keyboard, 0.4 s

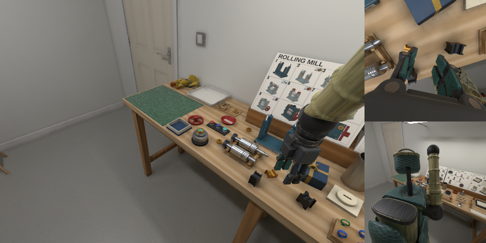R 365 488 380, 0 100 0, 8 0 -100, 47. Base. Head 32 35. Camera 568, 0 58 82, 100 0 0

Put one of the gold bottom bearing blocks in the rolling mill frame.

> a11 f23 w35 q1 x1
